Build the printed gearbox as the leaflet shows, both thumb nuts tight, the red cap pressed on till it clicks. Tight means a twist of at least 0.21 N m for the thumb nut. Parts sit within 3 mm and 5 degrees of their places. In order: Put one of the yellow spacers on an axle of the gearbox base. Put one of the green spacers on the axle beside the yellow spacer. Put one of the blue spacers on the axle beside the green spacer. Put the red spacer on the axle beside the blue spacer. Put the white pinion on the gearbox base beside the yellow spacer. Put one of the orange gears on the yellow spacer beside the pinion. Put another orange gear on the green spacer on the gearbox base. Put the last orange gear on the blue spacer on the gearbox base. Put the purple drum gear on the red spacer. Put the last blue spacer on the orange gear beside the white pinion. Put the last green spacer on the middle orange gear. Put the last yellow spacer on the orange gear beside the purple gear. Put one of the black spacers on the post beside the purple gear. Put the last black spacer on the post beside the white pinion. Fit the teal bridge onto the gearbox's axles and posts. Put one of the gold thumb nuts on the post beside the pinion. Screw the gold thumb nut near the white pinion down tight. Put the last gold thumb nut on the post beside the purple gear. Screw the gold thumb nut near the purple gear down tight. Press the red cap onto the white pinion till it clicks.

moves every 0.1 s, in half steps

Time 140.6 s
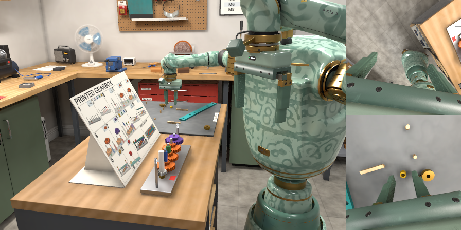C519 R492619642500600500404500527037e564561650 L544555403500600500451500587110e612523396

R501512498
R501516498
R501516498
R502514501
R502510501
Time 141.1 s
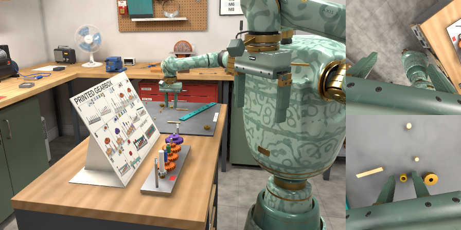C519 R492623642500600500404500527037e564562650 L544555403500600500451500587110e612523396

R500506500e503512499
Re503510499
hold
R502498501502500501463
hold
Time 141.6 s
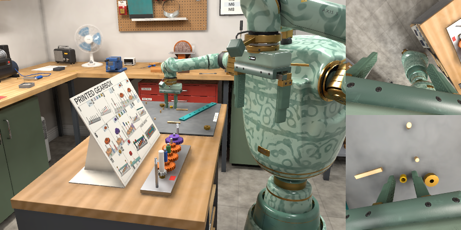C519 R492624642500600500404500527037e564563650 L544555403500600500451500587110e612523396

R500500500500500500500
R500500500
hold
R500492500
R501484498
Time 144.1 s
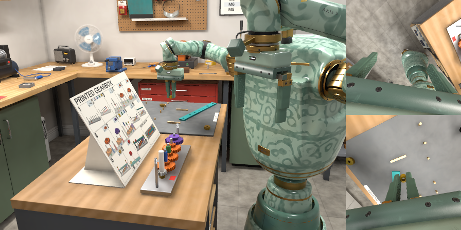C519 R494594584500600501406499535013e534549643 L544555403500600500451500587110e612523396

R503500386498504499500
R503502386498504499500
R502502387498504499500e402530417
R501500389498506499500
R502498387499506502500
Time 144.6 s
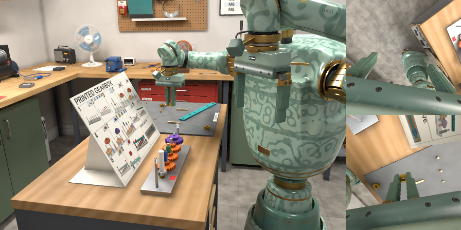C519 R494595553501600501408500539013e506558622 L544555403500600500451500587110e612523396

R502500387499504502500
R502504387497504501500
R504506388497504501500
R504502388497504501500
R504496388497506501500
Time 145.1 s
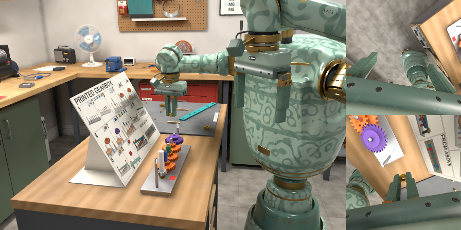C519 R495596522500600501410500543013e491558592 L544555403500600500451500587110e612523396

R502496387e481500389
R500500388499504502500e490506390
R499512393498506499500
R501522402497504501500
R501530436
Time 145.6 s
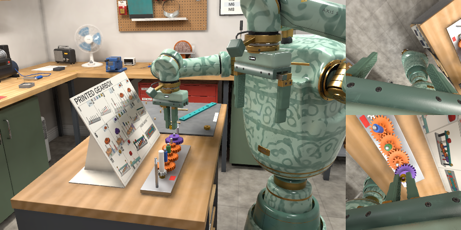C519 R496597495501600501412500547013e489559563 L544555403500600500451500587110e612523396

R498530474
R497520496
hold
R502500501500502500500
hold
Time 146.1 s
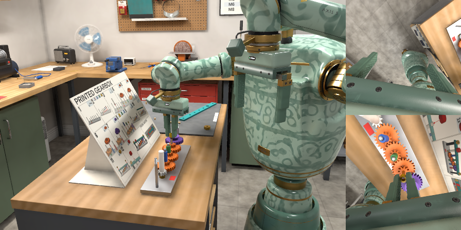C519 R496602489500600500412500547013e490563560 L544555403500600500451500587110e612523396

hold
R498504504
R496510503
R498512504
R499510502
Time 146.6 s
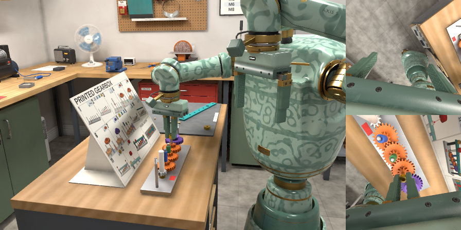C519 R495603489500600500412500548013e490564560 L544555403500600500451500587110e612523396

R499514502
R499516502
R499516502e502520501
R499516502
hold
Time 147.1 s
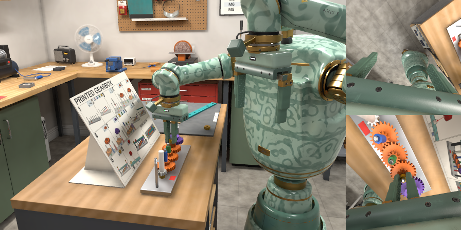C519 R495608489500600500412500548013e490568560 L544555403500600500451500587110e612523396

hold
hold
R499500502500500500514
R499500502500500500511
hold
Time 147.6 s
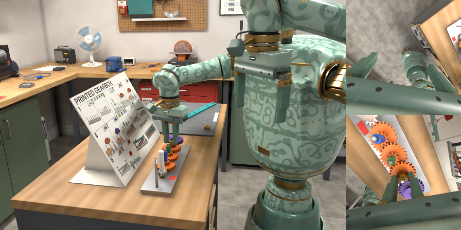C519 R495608489500600500412500548024e490568560 L544555403500600500452500587110e612523396

hold
R504484502
R503458504
R504444525
R509446562
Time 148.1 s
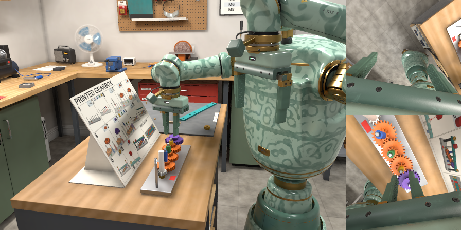C519 R496599493500600500412500547024e489562562 L544555403500600500451500587110e612523396

R511458593500500500518
R512474607e501484598
R514488612e510496603
R514496612e518498610
R509500612e527498613
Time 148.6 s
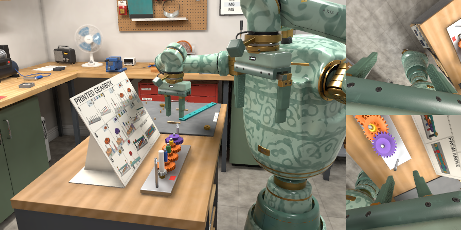C519 R499594522499600499412500547042e490558590 L544555403500600500451500587110e612523396

R503504611e537502611
R496504612e548502613
R487500611e557496604
R475498609e564496599
R463498605
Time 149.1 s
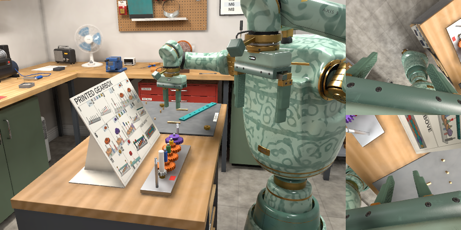C519 R495595551500600499412500547042e504558619 L544555403500600500451500587110e612523396

R451500598
R439500592
R424500584
R415500577
R409500567
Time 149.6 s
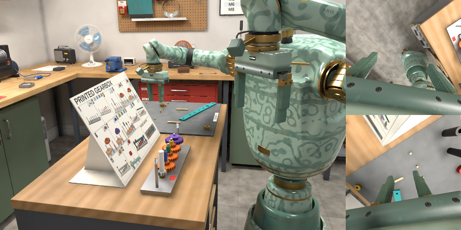C519 R478595572501600499412501547042e516556632 L544555403500600500451500587110e612523396

R403500556
R401502551
R400504550
R402512549
R408526548
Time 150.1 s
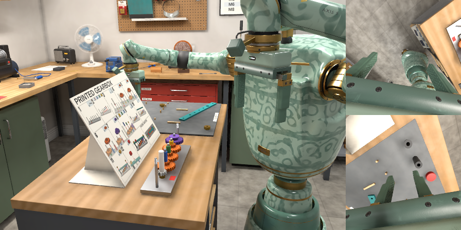C519 R449597588501600499412502547042e509558626 L544555403500600500452500587110e612523396

R430538537
R464542519
R488534509
R498516504
hold
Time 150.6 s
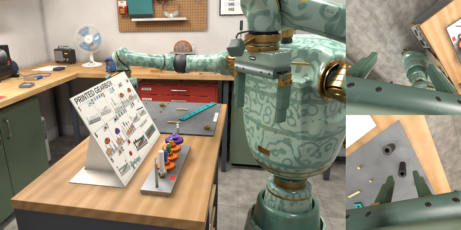C519 R442604591500600500412500547042e506562622 L544555403500600500451500587110e612523396

hold
R500500500
R501508498
R504520497
R504528497502500501500
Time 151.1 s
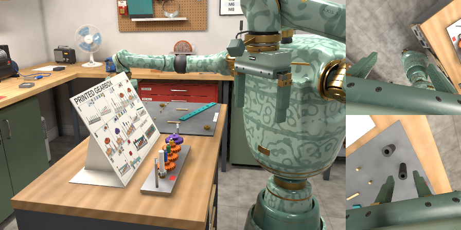C519 R442607591500600500412500547042e507563622 L544555403500600500451500587110e612523396

R501530498
R501524498
R501514498
R501504498
hold
hold
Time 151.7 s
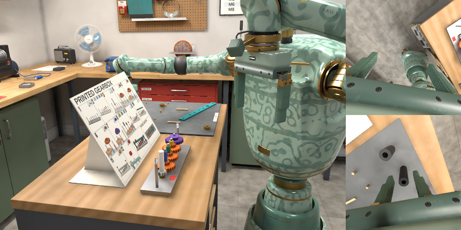C519 R442612590500600500412499547042e507564622 L544555403500600500451500587110e612523396

R502500501500500500460
R502500501500500500460
R502498501500500500473
hold
hold
R500492500
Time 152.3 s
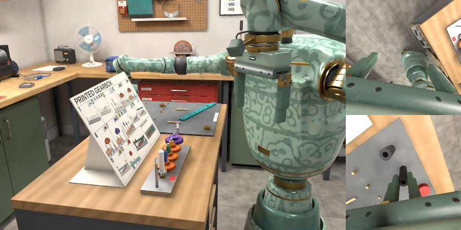C519 R442612591500600501412500547018e507564622 L544555403500600500451500587110e612523396

R500482500
R500470500
R500464500
R502478501
R502492501
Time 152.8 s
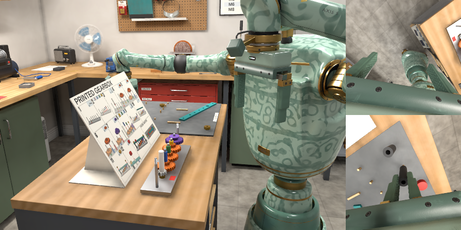C519 R442606591500600500412499547018e506563622 L544555403500600500451500587110e612523396

hold
hold
R502474496
R506448494
R519428485
R537420474
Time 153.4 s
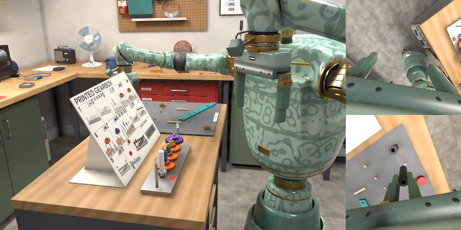C519 R444596589499600500412499547018e506559622 L544555403500600500451500587110e612523396

R554430459
R570448447498502499500
R578470440
R582486438
R583496431
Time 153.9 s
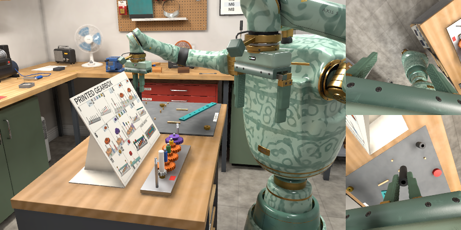C519 R462584575498600500412498548018e509554625 L544555403500600500451500587110e612523396

R581500426
R577500421
R569498419
R564498416
R561496413
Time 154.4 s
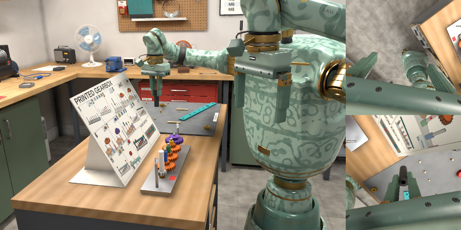C519 R479584556499600500412499548018e504552619 L544555403500600500451500587110e612523396

R554496409
R550498404
R546502402
R543502400
R541502404498502499500
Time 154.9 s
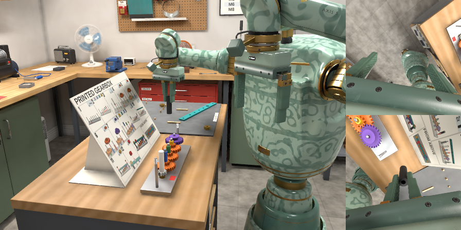C519 R494583528499600501412499548018e493548598 L544555403500600500451500587110e612523396

R539502412e476496414
R529506438e485506435
R516510466
R508508486
hold
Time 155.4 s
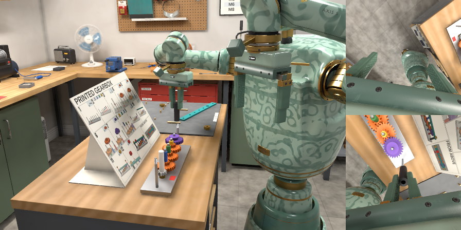C519 R500585514500600500413500549018e489549583 L544555403500600500452500587110e612523396

hold
hold
R504506502
R505510503
R506512501
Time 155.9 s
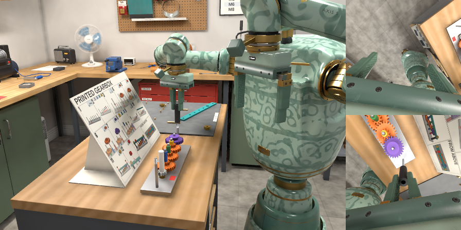C519 R501586514500600500413500549018e489549584 L544555403500600500451500587110e612523396

R504514500
R500522500
R500534500
R502544501
R502550501
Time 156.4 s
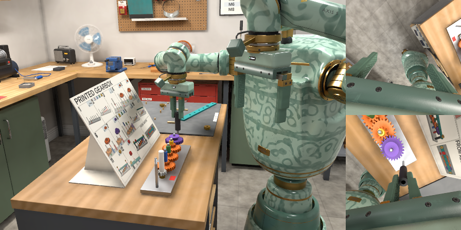C519 R501595514499600500413500549018e489555584 L544555403500600500451500587110e612523396

R503556499
R503554499e504548502
R502550501
R502544501
R502532501
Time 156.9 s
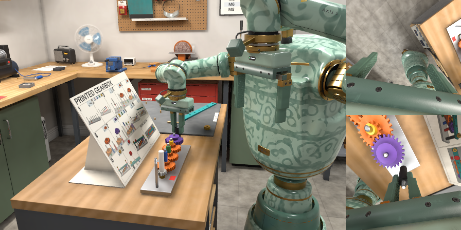C519 R501609514500600500413500549018e490566585 L544555403500600500451500587110e612523396

R502518501
R502508501
hold
hold
R502502501500500500515
R502502501500500500511
